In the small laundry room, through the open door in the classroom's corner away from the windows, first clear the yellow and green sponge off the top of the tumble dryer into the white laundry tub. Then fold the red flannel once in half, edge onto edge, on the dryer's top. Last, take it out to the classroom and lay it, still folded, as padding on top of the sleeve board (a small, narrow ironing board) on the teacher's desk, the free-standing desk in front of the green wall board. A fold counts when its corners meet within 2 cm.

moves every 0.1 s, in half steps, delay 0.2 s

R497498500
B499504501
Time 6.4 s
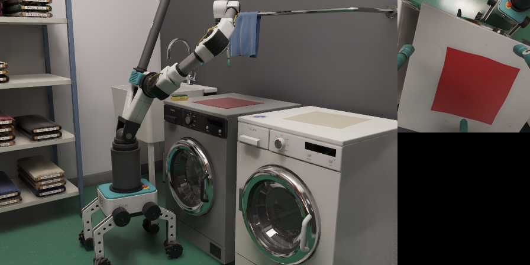C513 R529537817500600500454500589175t500404700i583548700m417548700e519506739

B497513505
B493525510
B489538514
B486549518
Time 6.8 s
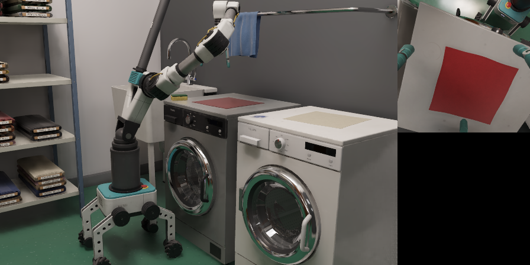C513 R527537819499600501453499588175t500404700i583548700m417548700e518506741

B484556521
B483560524
B482562525
B482561524
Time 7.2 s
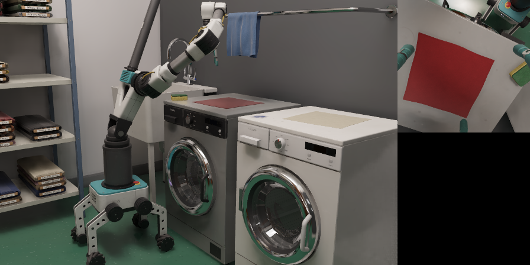C513 R510537844500600500448500586175t500404700i583548700m417548700e507505763

B483557522
B485550520
B488542517
B491531513
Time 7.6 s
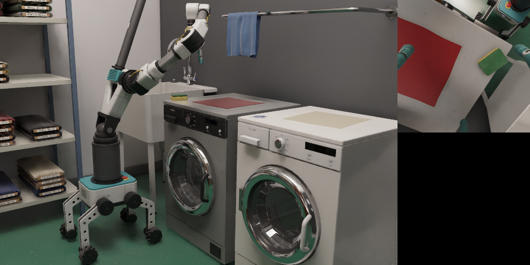C513 R488537870500600500443500582175t500404700i583548700m417548700e491506789

B495519508
hold
hold
hold
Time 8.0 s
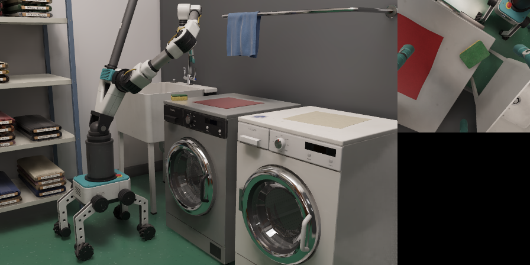C513 R478537882500600500440501580175t500404700i583548700m417548700e482507802

hold
R493496505
hold
hold
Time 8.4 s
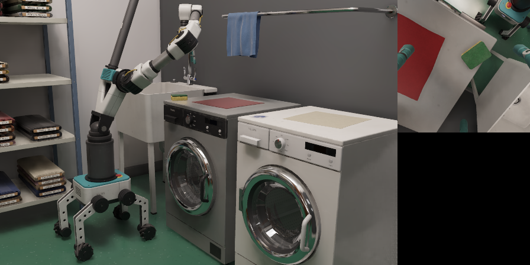C513 R480537880500600500440500580175t500404700i583548700m417548700e482507802

hold
hold
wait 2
R497500500
Re501500496
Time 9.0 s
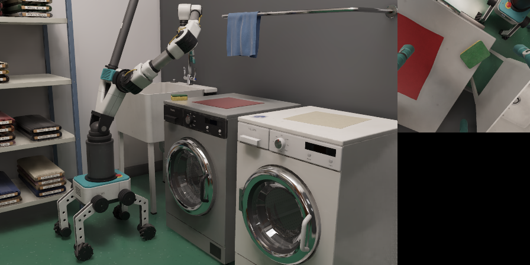C513 R479537881500600500440500580175t500404700i583548700m417548700e482506803

Re501496493
Re500490492
R496498502e498486490
Re498482487
R497502503e496478486
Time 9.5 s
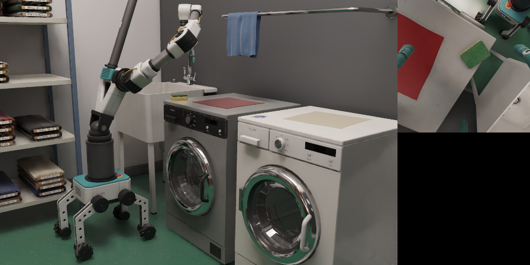C513 R479537881500600500440500580175t500404700i583548700m417548700e481505802

R497500500e495476485
Re493474483
Re495472485
Re493468483
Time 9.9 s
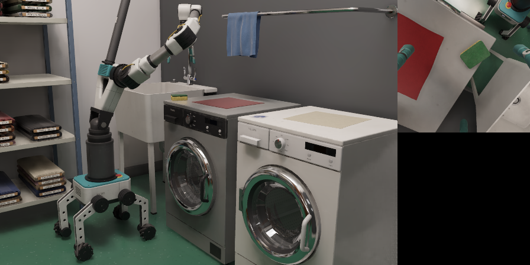C513 R479537881500600500440500580175t500404700i583548700m417548700e480500800

Re493466483
Re493464483
Re492464485
R497500500e492466485
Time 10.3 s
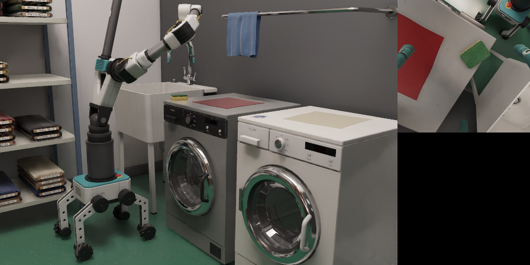C513 R479537881500600500440500580175t500404700i583548700m417548700e479494798

Re494468486
Re495468488
Re495466488
Re495464488
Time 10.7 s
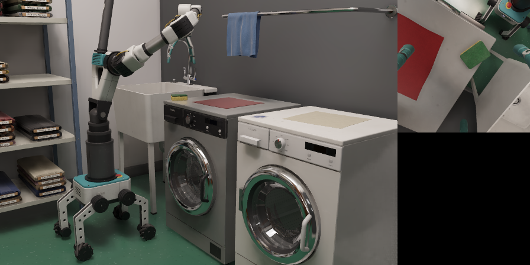C513 R479538881500600500440500580175t500404700i583548700m417548700e477487796

Re494462489
R497496500e495466490
Re497472492
Re498478493
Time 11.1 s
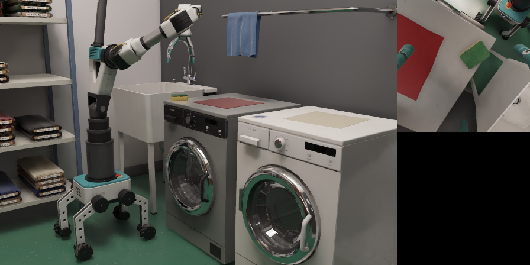C513 R479537881500600500440500580175t500404700i583548700m417548700e476481794

Re498482493
Re498486493
R497494500
Re500496494
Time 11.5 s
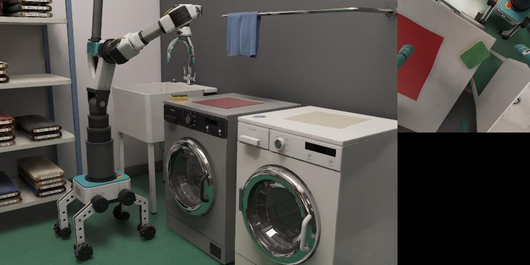C513 R479537881500600500440500580175t500404700i583548700m417548700e475475793

hold
hold
hold
hold
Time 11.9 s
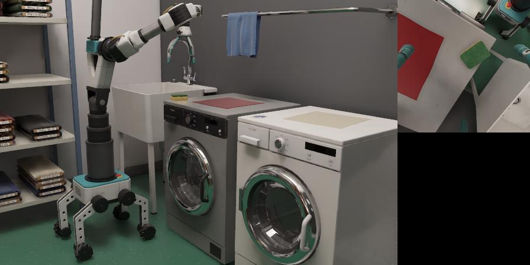C513 R479537881500600500440500580175t500404700i583548700m417548700e475474793

R485510502500496500500t500503500i497499500m503499500
R472522504500492500500t500509500i492496500m508496500
R455542508500488500500t500512500i490494500m510494500
R447550511500486500500t500511500i491494500m509494500
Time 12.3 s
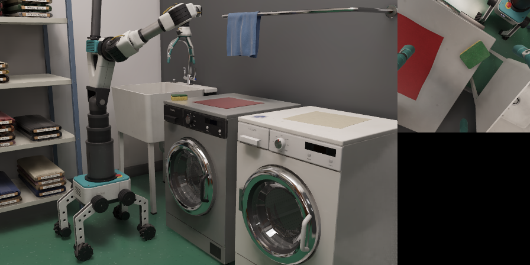C513 R478538881500600500439500579174t500406700i581547700m419547700e475474793

R448548510500486500500t500511500i491494500m509494500
R458538508500488500500t500511500i491495500m509495500
R473522506t500511500i491495500m509495500
Rt500511500i490495500m510495500
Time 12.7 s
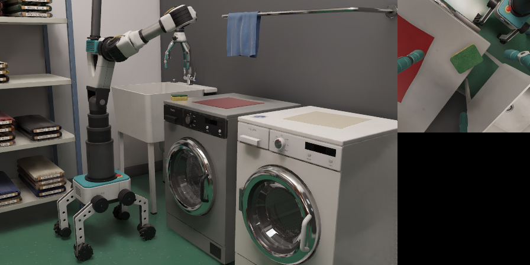C513 R470546883500600500433500574142t500423700i567539700m433539700e476476795

R493502502t500500499i499500500m501500500
Rt500511500i486492500m514492500
Rt500502500i499499500m501499500
Rt500503500i498498499m502498499
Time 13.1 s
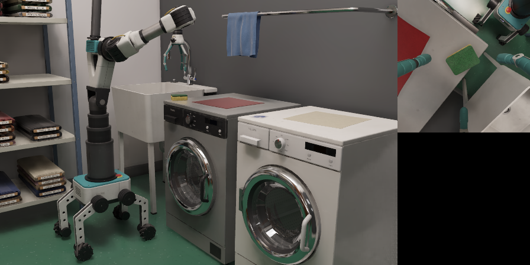C513 R468549884500600500431500573123t500432699i559534700m441534700e477476795

hold
hold
R494494500
R493494502
hold
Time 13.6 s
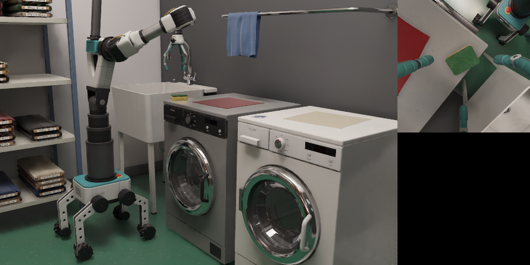C513 R468549884500600500431500573112t500438699i554531699m446531699e477476795

hold
hold
R496514502
R496536504
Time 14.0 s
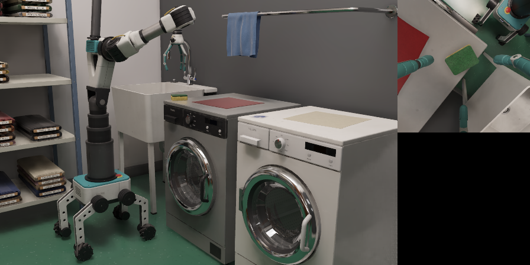C513 R468548884500600500431500573112t500438699i554531699m446531699e477476796

R496566504
R496590507e515528508
R495608509
R493618510
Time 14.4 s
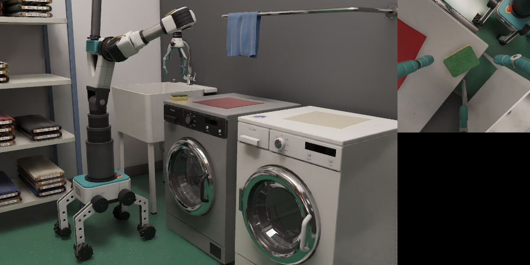C513 R468556884500600500431500573112t500438699i554531699m446531699e478478796

R493614510
R495602506501500499500
R495584503
R495568503
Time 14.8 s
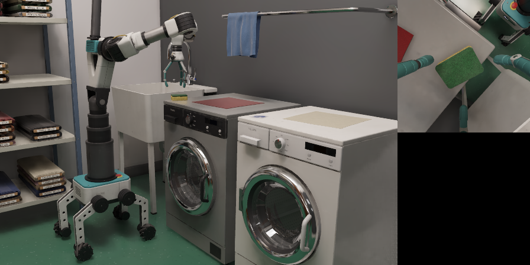C513 R467576886500600499431500573112t500438699i554531699m446531699e481484800

R496556502e508520510
R499546501
R497528500
hold
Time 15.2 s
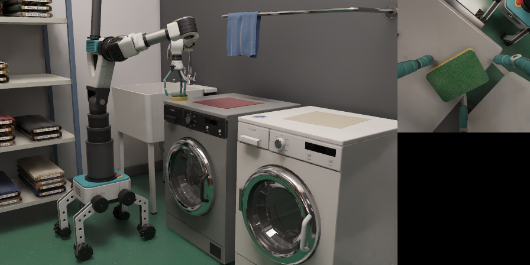C513 R467588886500600500431500573112t500438699i554531699m446531699e483489803

R497502500
hold
hold
Rt500506500i494497500m506497500
Rt500511500i489494500m511494500
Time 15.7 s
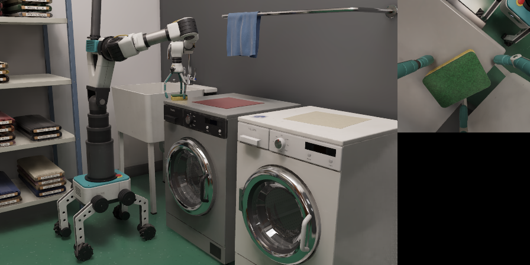C513 R467591886500600500431500573112t500438699i554531699m446531699e484490804

Rt500512500i489494500m511494500
Rt500512500i489494500m511494500
Rt500512500i489494500m511494500
Rt500511500i490495500m510495500
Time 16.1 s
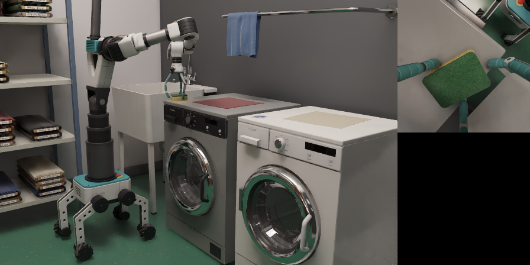C513 R467591886500600500431500573086t500450699i543525699m457525699e484490804

Rt500506499i492496499m508495499
Rt500515497i482489496m518489496
Rt500522495i472484493m528484493
Rt500522495i474484493m527485493
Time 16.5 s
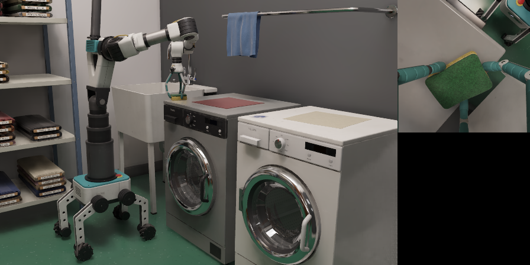C513 R467591886500600500431500573066t500460699i534520699m466520699e484490804

Rt500516498i481489496m519489496
Rt500510500i489494498m512493498
Rt500506500i493497499m507495499
Rt500505500i494497500m506496500
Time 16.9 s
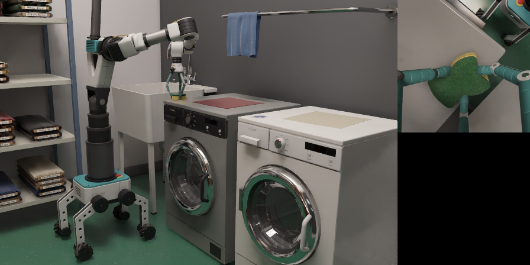C513 R467591886500600500431500573039t500473697i522512697m478513698e484490804

Rt500504500i496498500m505497500
Rt500503500i496498500m504497499
Rt500503500i496498499m504497499
R497486500i496498499m504497499
R497470500t500504499m505497499
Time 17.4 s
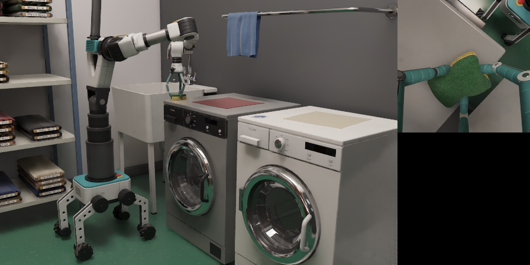C513 R467591886500600500431500573048t500470700i526515700m474515700e484490804

R497440503t500504499i495497499m505497499
R496412504t500504499i495497499
R486396522i495497499m505497499
R470396546503498500500t500504499i495497499
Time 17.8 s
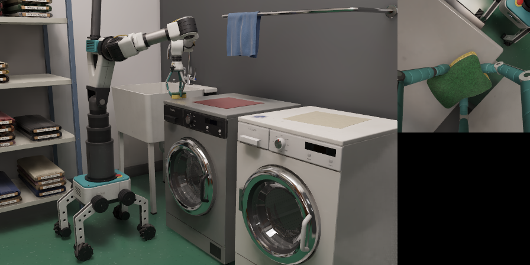C513 R467587886500600500431500573053t500467700i529517700m471517700e483489803

R453420573504498498500e488452559
R439450595506498500500
R431478607507498498500
R428494613507498498500
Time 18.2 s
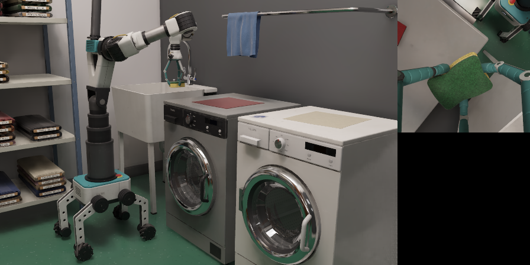C513 R463570893500600502431499572056t500466700i529517700m470518700e481481806

R428500616508498500500
R427502614508498500500
R427502614510498498500i495497499
R428502613510498498500e469496606
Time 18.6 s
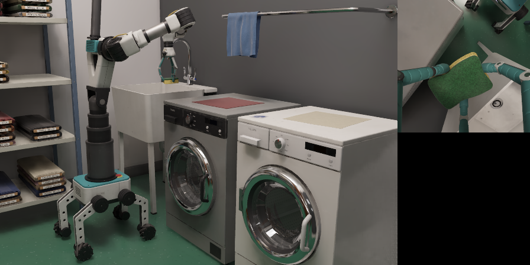C513 R452568912502600505430498572056t500466700i530517700m470518700e479477826

R427502614510498498500e463496604
R428502613508498500500
R427502614510498498500
R428502613510498498500
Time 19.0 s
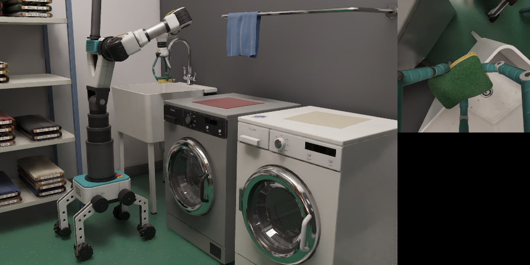C513 R441568932502600510429495570056t500466700i530518700m470518700e474476846

R427502614510496498500
R427502614511498499500
R431502610510498498500
R435502603510498498500
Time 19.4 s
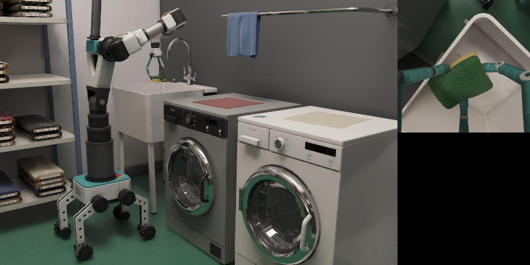C513 R429569952503599514428492569056t500466700i530518700m470518700e465477864

R444500587
R456502568506498500500
R473500543
hold
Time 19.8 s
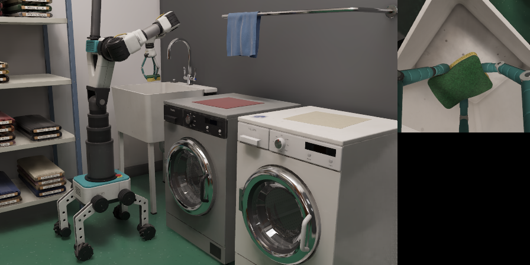C513 R418570970503598518427490568056t500466700i530518700m470518700e455480879

R493498507503500500500
hold
R497498500
hold
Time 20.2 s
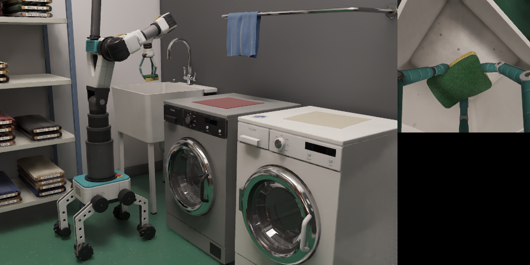C513 R415570976503598520427489567056t500466700i530518700m470518700e452482883

hold
R499500499
R497516503501498499500
R497536506501496499500
R496568510500492497500
R495592514499488499500
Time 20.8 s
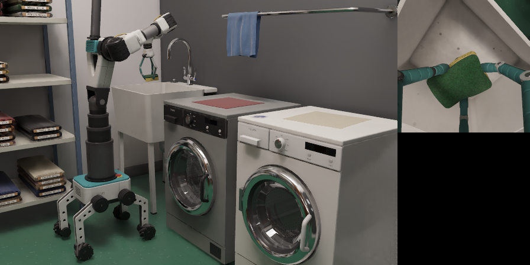C513 R415570976503598521427488567056t500466700i530518700m470518700e452482883

R497612519500486497500
R495624520500484497500
R495628520501484496500
R495630520501484496500
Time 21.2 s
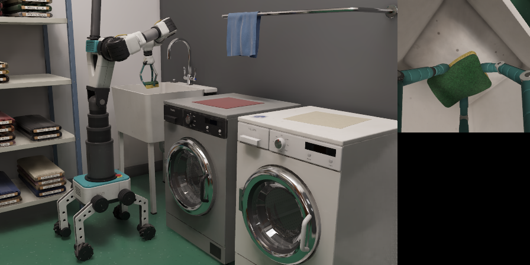C513 R415584978503598520423489563056t500466700i530518700m470518700e451490887

R495630520501484496500
R495630520501486496500
R495630520500486497500
R497628521501484496500
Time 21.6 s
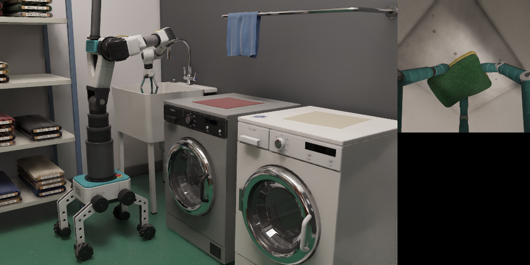C513 R415607982503598521417491555056t500466700i530518700m470518700e449504892

R497628521501484496500e470614519
R497628521501484496500e465624512
R497624519501486496500e462626506
R497616516501488496500
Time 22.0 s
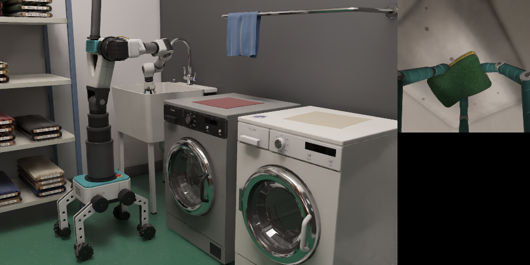C513 R414629986503598521412493547056t500466700i530518700m470518700e445521897

R496598510501490496500
R496580507
R497566503
R499560501e469562496
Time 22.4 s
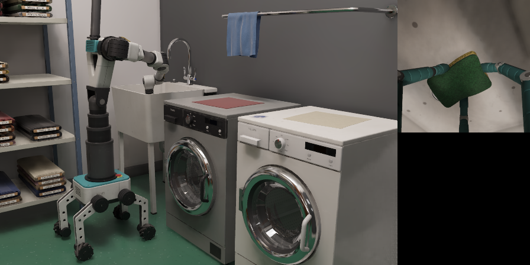C513 R414650989503598520409494541056t500466700i530518700m470518700e438540898

R499554501
R499548499500500500500
R500530500
R499514499
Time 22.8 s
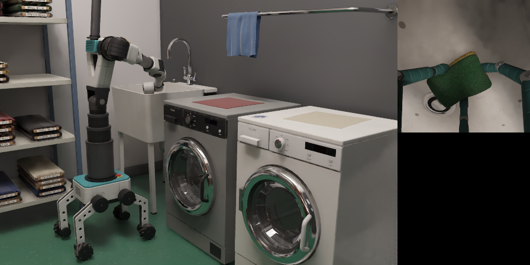C513 R414661989503598520408495539056t500466700i530518700m470518700e432550897

R499502499
hold
hold
hold
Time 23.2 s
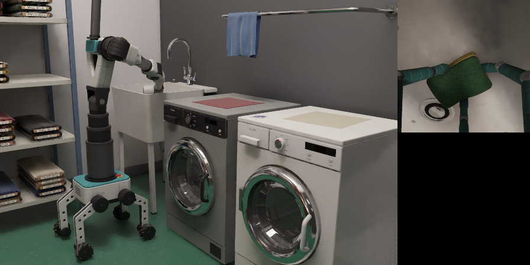C513 R414665990503598521408495539056t500466700i530518700m470518700e430553897

hold
R500498497
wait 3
Rt500504500m506497499
Rt500498500i501500499m500500499
Rt500486500i511506500m489506500
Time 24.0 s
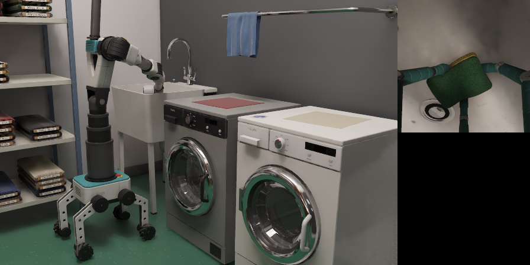C513 R414665989503598521408495539056t500466700i530518700m470518700e430553897

Rt500480499i517509499m484509499
Rt500483499i516508499m486508499
Ri509505499
Rt500498500i503501500m497501500
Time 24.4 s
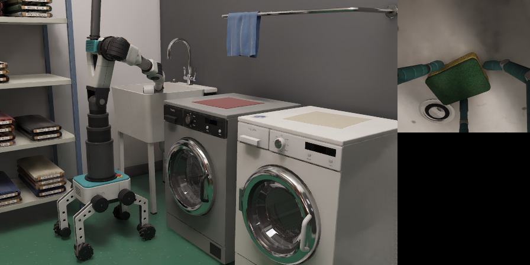C513 R414665989503598521408495539083t500452700i541524700m459524700e430553897

R499498499
hold
Ri499500500
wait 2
R498480496t500506500i495497500m505498500
R500456494t500512500i490494500m510495500
R501422490t500501500i498499500m501500500
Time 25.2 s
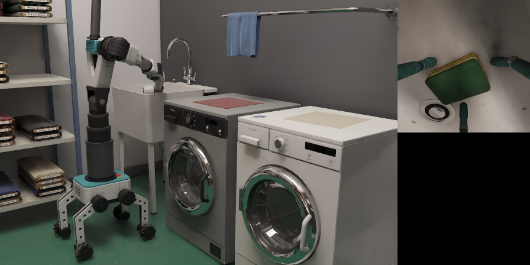C513 R414665989503598521408495539100t500444699i549528699m451528700e430553897

R502398486t500506499i491495499m508495499
R500376482t500503500i498499500m502498500
R500366479t500505500i497498500m504497500
R500362479t500507500i491495500m509495500
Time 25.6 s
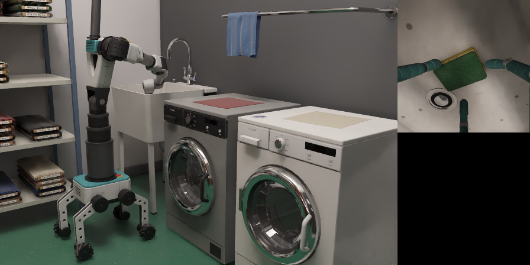C513 R414652988504598521408495539079t500453699i539523699m460523699e437545896

R499360480t500501500i499500500m501500500
R499362480
R499360480
R499362480
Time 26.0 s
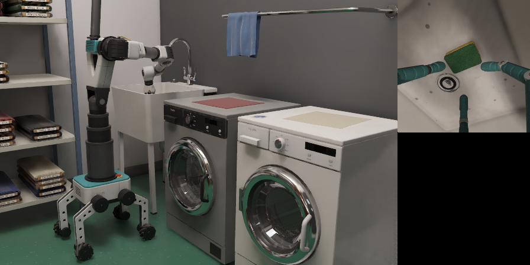C513 R415629984503598521408495539070t500458699i535521699m464521699e447528894

R502360480
R499360480
R499360480
R499362480
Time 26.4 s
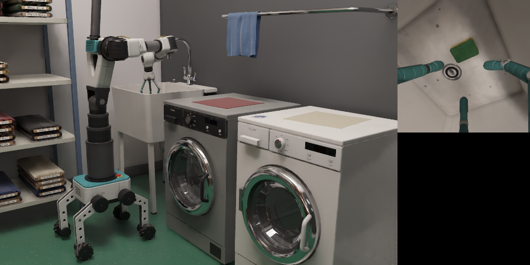C513 R415606981503598521408495539075t500456699i538522699m462522699e453513890

R502362477
R508368467497498500500
R520376451494494500500
R534398429492492500500
